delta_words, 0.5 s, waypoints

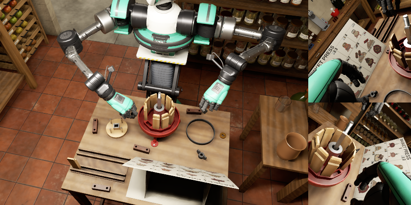R -118 923 616, 2 100 0, 95 -2 -32, 25, tips 15 27 125, 23 67 126, 6 67 126, -10 41 61, -22 40 55. L 227 870 617, 0 100 -1, 69 1 72, 25, tips 15 -27 125, 24 -67 126, 6 -67 126, -10 -40 66, -22 -39 60. Base. Camera 1146, 0 81 59, 100 0 0

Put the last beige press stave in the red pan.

R left 106 down 24 near 77 cw 37 tipleft 1 open 1t500500500i500500500m501500500r500499504l501499504 L right 1 open 1t500500500i500501500m500500500r500500500l500500500 B500500500
